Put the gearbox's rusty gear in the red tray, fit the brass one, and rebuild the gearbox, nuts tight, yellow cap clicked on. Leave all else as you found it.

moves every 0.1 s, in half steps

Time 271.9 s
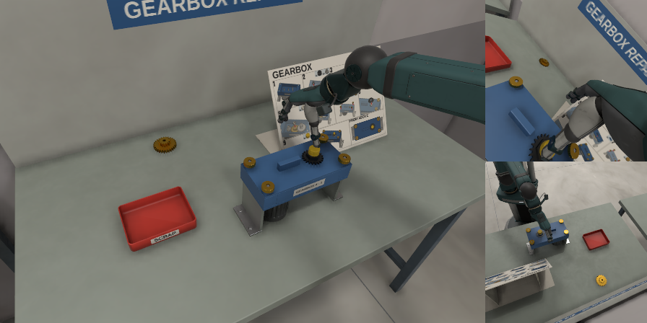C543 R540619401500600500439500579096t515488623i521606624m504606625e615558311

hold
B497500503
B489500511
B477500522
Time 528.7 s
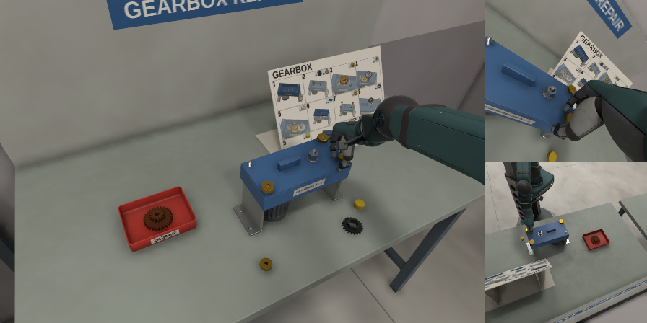C543 R564632389500600500483500599020t517523624i515571625m507544574e587554277

R543498496498508499500
R555504514498510499500t498499500
R564502507500512500500
R542500528i499491499
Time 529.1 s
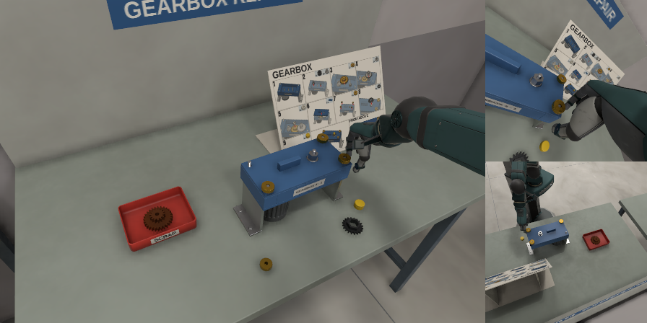C543 R575632389500600501490499600021t516523624i515573626m507544574e589554276

R507500566
R478504549498498499500i500499500
R459502505500492500500
R447496487502490501500
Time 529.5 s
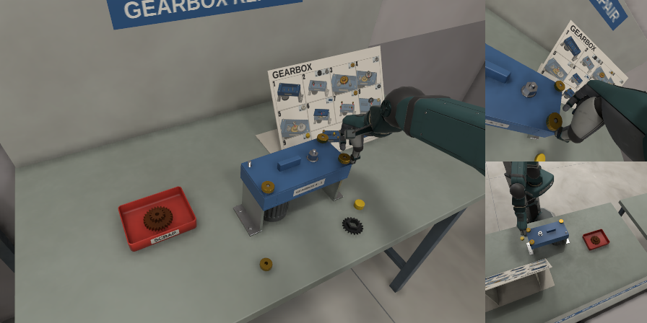C543 R570632396500600500487500599024t507518624i515571625m507544574e588557284

R441498495500490500500t508502501
R462500471500494500500t511508500
R494502437t508512499
R525498450502504501500t502504499
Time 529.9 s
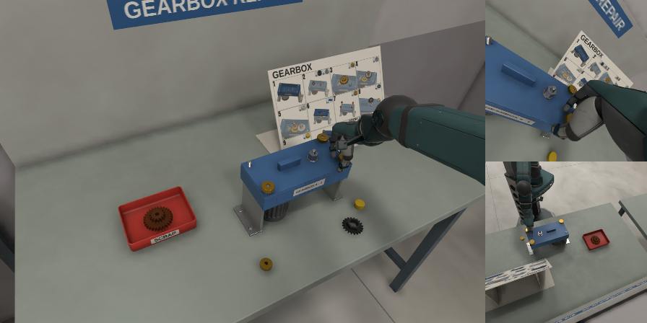C543 R565632387500600500483500599019t518523624i515571625m507544574e587554278

R544498494500508500500t498500500
R555502514498512499500
R565502505498512499500
R542500528500508500500i499492499
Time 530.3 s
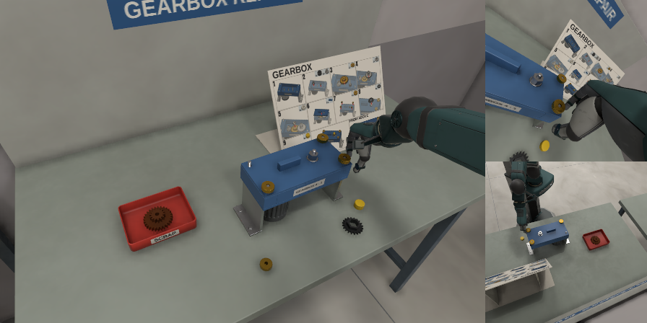C543 R575632389500600500490500600021t515523624i515573626m507544574e589554276

R507500566i500494499
R478504549498496499500i500499500
R460500503500492500500
R447496487502490501500i500501500
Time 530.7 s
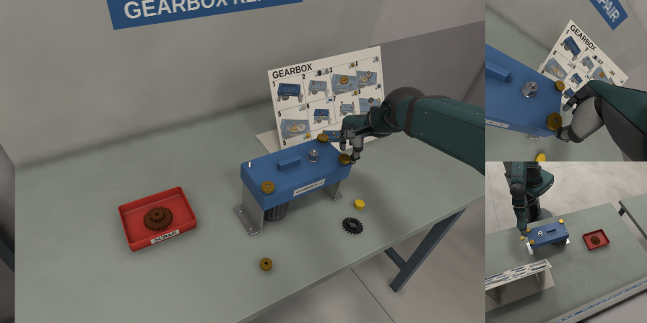C543 R570632396500600500487500599024t507519624i515571625m507544574e588557284

R442498493502490501500t508501500
R462500471500492500500t511508500
R494500437t508512499
R526498452500504500500t502504500
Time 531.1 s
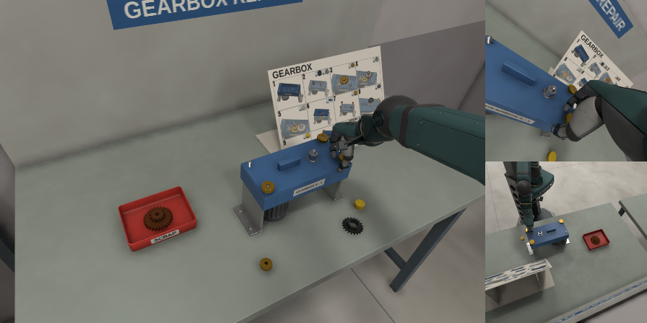C543 R565632387500600500483500598019t518523624i515571625m507544574e587554278

R543498496500510500500t499500500
R553504513500512500500t497499500
R563502504500512500500t498499500
R542500528498508499500i499491499
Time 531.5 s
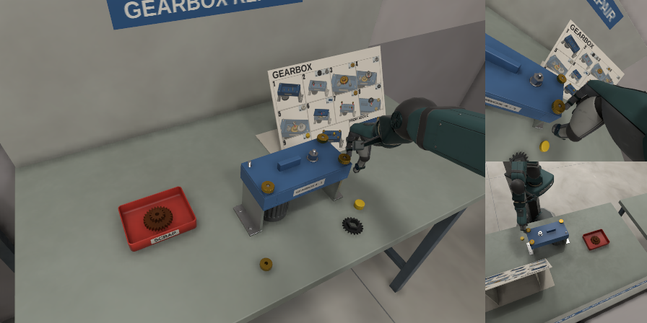C543 R575632389500600501490499600021t515523624i515573625m507544574e589554276

R507502566
R478506549500496500500i500499500
R458500502502492501500
R446496484502490501500
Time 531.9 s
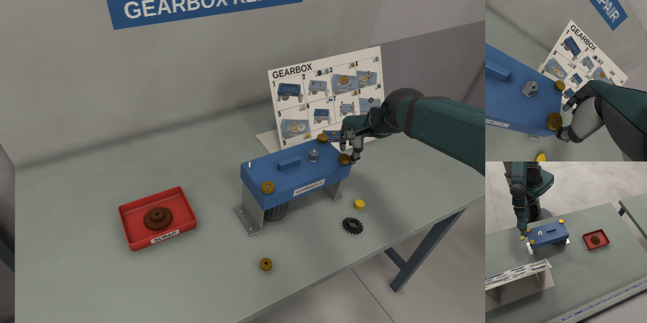C543 R570632396500600500487500599022t505521623i515571625m507544574e588557284

R441500495500490500500t508501501
R458500470500494500500t516504501
R487498436t517513500
R526496452500504500500t504506499
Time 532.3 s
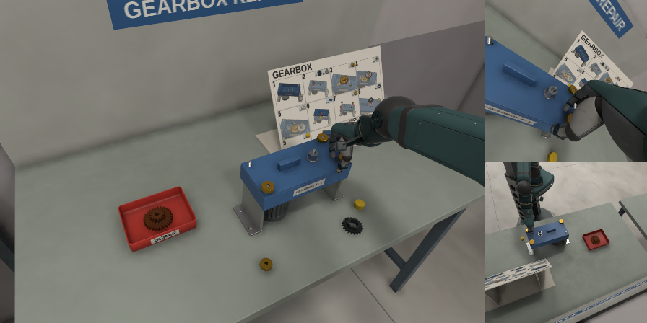C543 R565632387500600500483500599020t519523624i515571625m507544574e587554278

R547498496500510500500t498501500
R555502514498512499500
R568500509498512499500i497501500
R548500531500510500500i498493499
